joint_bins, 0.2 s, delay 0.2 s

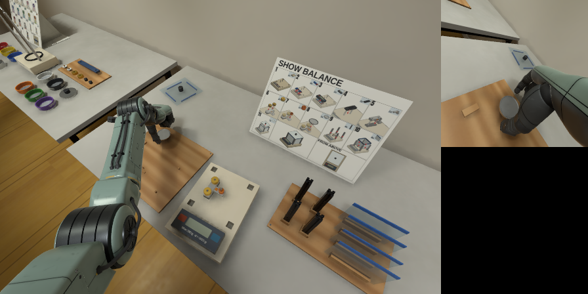R joints -60 44 47 -11 -54 18, 481 669 40, 2 2 -100, 70 71 2, 50, tips 20 9 149, 20 104 150, 8 53 90, -13 48 79. Torso joints 597. Base. Camera 347 68 661, 34 50 -79, 80 -60 -3

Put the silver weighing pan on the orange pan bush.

128 128 124 128 131 129 111 128 127 128 128 129 128 128 128 128 128 128 128 128 128 128 128
